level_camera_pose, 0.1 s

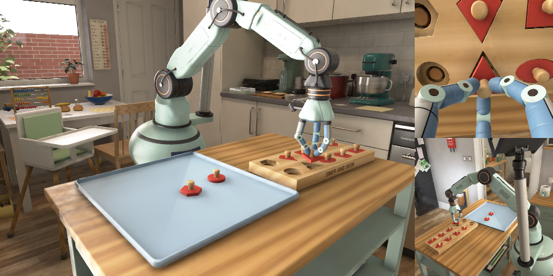R 310 260 824, 0 100 0, 100 0 4, 13, tips 0 -14 146, 13 8 146, -12 7 146. Base. Camera 1224, 0 26 97, 100 0 0
R577565456500600500600500504013t500500500i500500500m500500500 B500500500

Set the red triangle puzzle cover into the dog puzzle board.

R577567456500600500600500504000t500510495i487493492m513493492
